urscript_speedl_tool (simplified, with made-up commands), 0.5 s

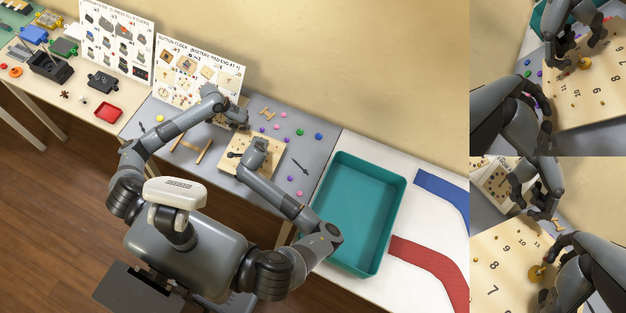R 42 1223 619, 0 100 1, 28 0 96, 25, tips 17 17 108, 27 75 109, 6 43 74, -13 40 66. L -26 1220 744, 1 100 0, -99 1 13, 0, tips 18 -35 107, 25 -57 109, 6 -44 73, -13 -40 66. Base. Camera 1283, -3 89 45, 100 4 0

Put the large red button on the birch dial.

right: speedl(in_tool([-0.198, -0.131, 0.019, 0.01, 0.00, 0.11]), a=5)
right: rq_move(191)
right: set_thumb([0.000, 0.000, 0.000])
right: set_index([0.000, 0.000, 0.000])
right: set_middle([0.000, 0.000, 0.000])
right: set_ring([0.000, 0.000, 0.000])
left: speedl(in_tool([0.005, 0.209, -0.114, 0.00, 0.00, -0.28]), a=5)
left: rq_move(255)
left: set_thumb([0.000, 0.000, 0.000])
left: set_index([0.000, -0.002, 0.000])
left: set_middle([0.000, 0.000, 0.002])
left: set_ring([0.000, 0.000, 0.000])
set_base([0.000, 0.000, 0.000])
